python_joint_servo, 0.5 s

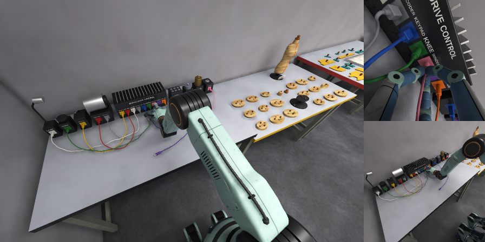R joints -8 58 88 7 -55 53, 749 91 48, 98 5 -18, 14 -83 54, 2, tips 0 -7 147, 8 5 146, -8 7 148. Torso joints 255. Base. Camera 46 181 681, 62 -24 -75, -37 -93 0
arm.servo_j([-0.142, 1.015, 1.537, 0.117, -0.957, 0.922])
arm.gripper.move(0.002)
arm.move_thumb(0.000, -0.007, 0.147)
arm.move_index(0.008, 0.005, 0.146)
arm.move_middle(-0.008, 0.007, 0.148)
torso.move(0.255)
base.move(0.000, 0.000, 0.000)

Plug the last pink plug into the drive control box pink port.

arm.servo_j([-0.142, 1.024, 1.515, 0.118, -0.945, 0.920])
arm.gripper.move(0.000)
arm.move_thumb(0.000, -0.004, 0.144)
arm.move_index(0.004, 0.003, 0.149)
arm.move_middle(-0.001, -0.002, 0.142)
